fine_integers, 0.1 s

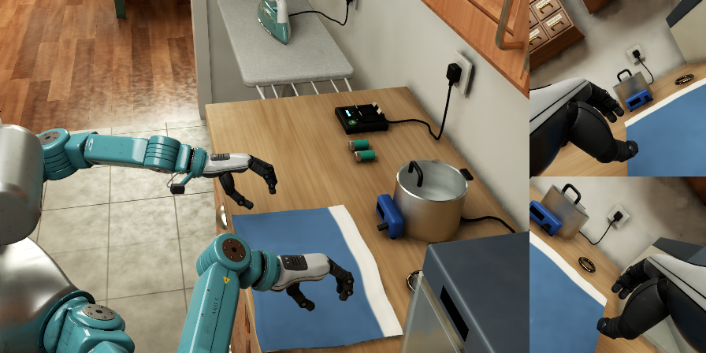R 432 -519 1007, 29 -29 -91, 66 -63 41, 44, tips 15 17 124, 21 76 125, 4 76 125. L 609 -257 999, 23 -55 -80, -64 54 -55, 43, tips 15 -18 124, 21 -76 125, 4 -76 125. Camera -229 -841 1806, 66 45 -59, 56 -83 0
43162,-51949,100685,25239,10669,2168,4396,1531,1719,12410,2108,7638,12540,415,7592,12514,60925,-25734,99913,11371,-27535,9918,4338,1542,-1782,12396,2109,-7610,12537,414,-7631,12511

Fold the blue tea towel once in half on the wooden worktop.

42887,-52244,100480,25380,10566,2243,4448,1543,1685,12414,2105,7657,12542,414,7609,12519,60926,-25731,99923,11376,-27537,9919,4376,1556,-1750,12400,2106,-7628,12539,416,-7647,12516
